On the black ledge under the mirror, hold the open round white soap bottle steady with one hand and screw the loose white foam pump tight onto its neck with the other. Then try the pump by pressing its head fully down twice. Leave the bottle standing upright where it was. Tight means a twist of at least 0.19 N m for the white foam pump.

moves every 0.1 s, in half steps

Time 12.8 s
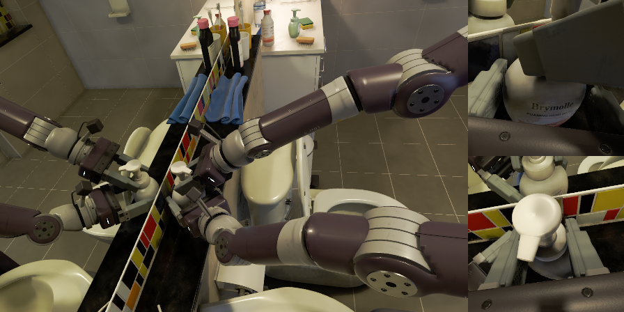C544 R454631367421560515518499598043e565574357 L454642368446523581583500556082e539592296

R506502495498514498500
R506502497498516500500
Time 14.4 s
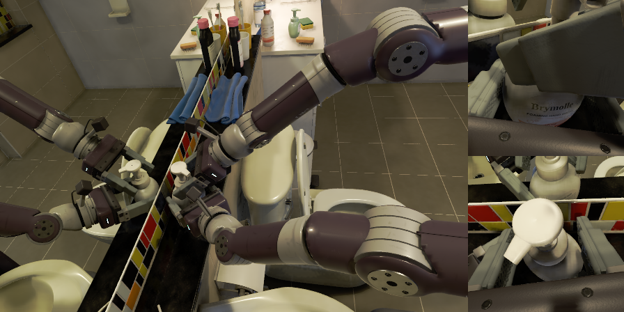C544 R452631367420560497496499600066e557558361 L454642368445524580583500556082e539592296

R505494491498434502500e472482559
R511500491498428498495
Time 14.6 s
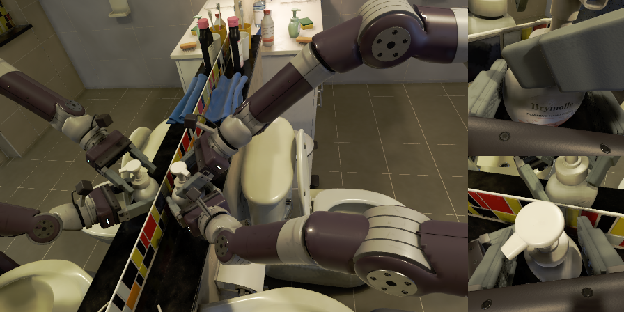C544 R453630366423559478471499596066e553555367 L454642368445524580583500556082e539592296

R511502495500428498500
R508500497500428500500
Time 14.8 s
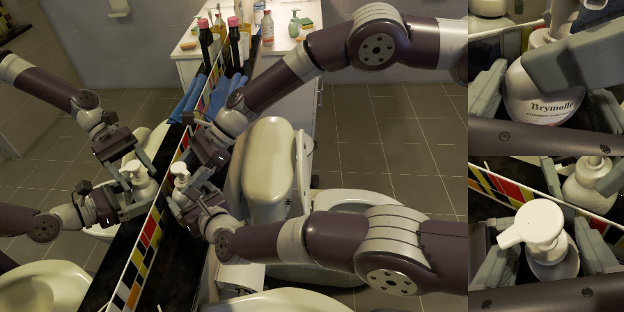C544 R453630365431560459448499585061e552559373 L454642368445524580583500556082e539592296

R510500499500436498496
R514502500500460498500
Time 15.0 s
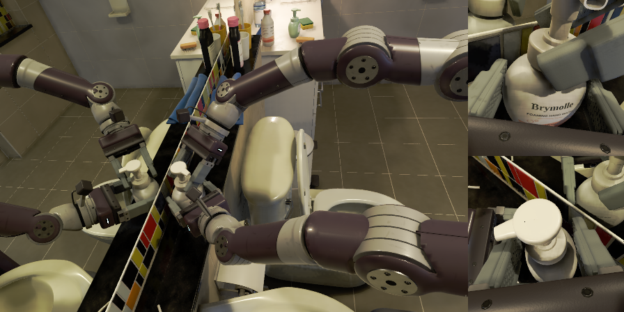C544 R454630366442560445431500573057e550570378 L454642368445524580583500556082e539592296

R512502499500484498480
R506500497500498500500
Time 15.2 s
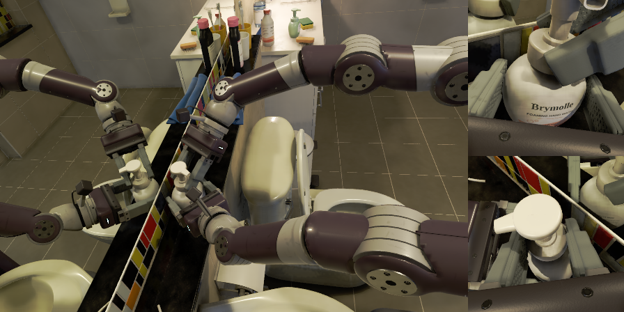C544 R454631366444560444429500571042e550575379 L454642368445524580583500556082e539592296

R502500498498510500500
R498500498498530500500
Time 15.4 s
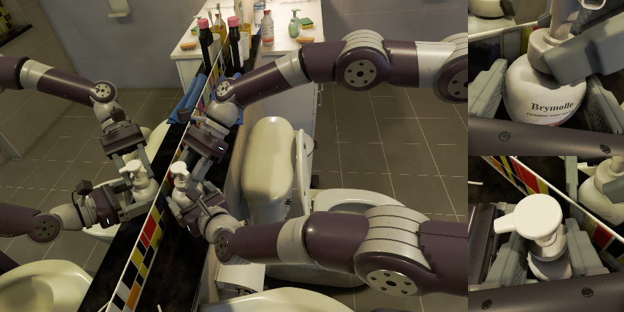C544 R454631366440560447433500575042e550573378 L453642368445524580583500556082e539592296

R496500498498550500493
R496500500500570500504
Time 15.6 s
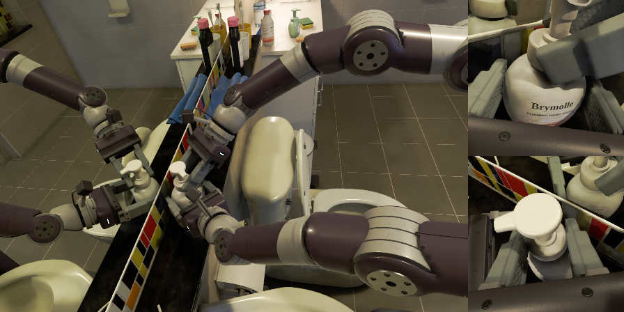C544 R453631366430559460451500587042e552563375 L453642368445523580583500556082e539593296

R498500502500580500500
R502502502500570498500
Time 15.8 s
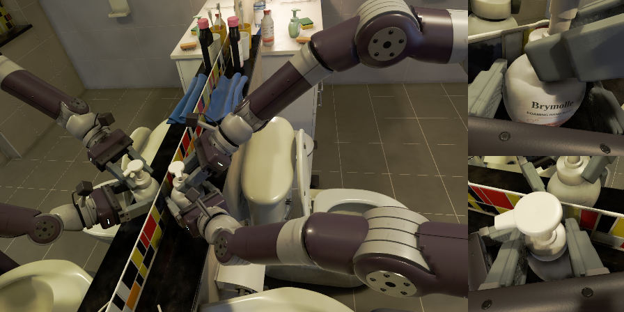C544 R453630367421559483479500598042e553556369 L453642368445523580582499557082e539593296

R504504502500554496500 L508504499
R504504502500544496500
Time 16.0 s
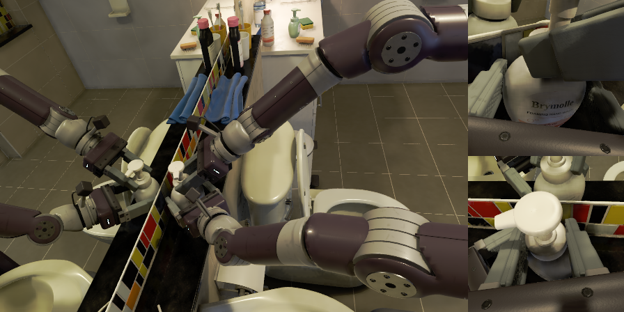C544 R453630367420559498497500600042e555555363 L453641368445523580583499556082e539593296

R504506500500540496500
R506506497500540498500
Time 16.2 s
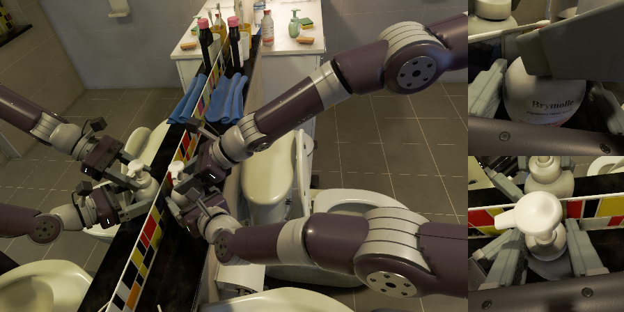C544 R453631367421560509511500599042e560563359 L453641368445523580583499557082e539593296

R506506497500546500500e520576462
R504506500498550500500
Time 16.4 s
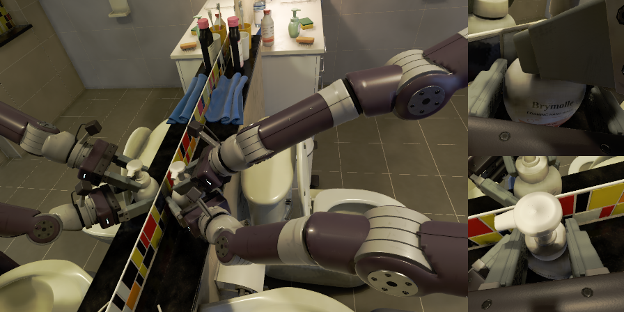C544 R453631368423560524529499596042e564573355 L454642368445523580583500556082e539592296

R502504500496536500500e483518476
R502504498496512500518
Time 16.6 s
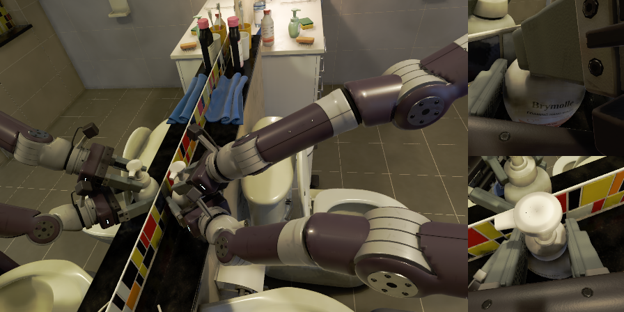C544 R454631368427560532539499592042e562575352 L454642368446523581583500556082e539592296

R502502498496492500500
R500496498498476500500
